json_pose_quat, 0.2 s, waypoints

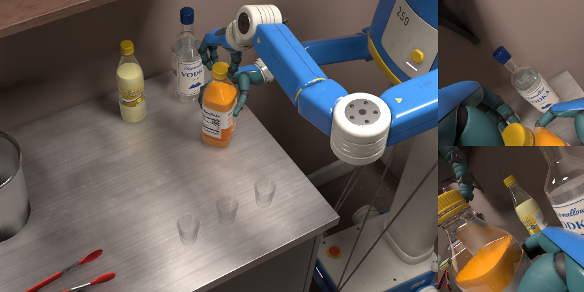R 470 -197 109, 71 66 -26, 68 -73 0, 67, tips 15 7 125, 21 88 125, 4 89 125. L 469 -197 234, 0 0 -100, -39 92 0, 31, tips 16 -23 124, 21 -69 125, 3 -70 125. Base. Camera 990 839 1303, -29 -59 -76, -90 43 2
{"right": {"position": [0.470, -0.197, 0.109], "rotation": [0.223, -0.738, -0.291, -0.567], "gripper": 0.067, "thumb": [0.015, 0.007, 0.125], "index": [0.021, 0.088, 0.125], "middle": [0.004, 0.089, 0.125]}, "left": {"position": [0.469, -0.197, 0.234], "rotation": [0.001, -0.197, 0.980, 0.001], "gripper": 0.031, "thumb": [0.016, -0.023, 0.124], "index": [0.021, -0.069, 0.125], "middle": [0.003, -0.070, 0.125]}, "base": [0.000, 0.000, 0.000]}

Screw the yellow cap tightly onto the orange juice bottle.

{"right": {"rotation": [0.224, -0.738, -0.291, -0.566], "gripper": 0.052, "thumb": [0.017, 0.047, 0.117], "index": [0.020, 0.061, 0.122], "middle": [0.004, 0.073, 0.123]}, "left": {"position": [0.469, -0.195, 0.235], "rotation": [0.001, 0.012, 1.000, 0.001], "gripper": 0.017, "thumb": [0.018, -0.059, 0.111], "index": [0.020, -0.045, 0.117], "middle": [0.004, -0.057, 0.121]}}
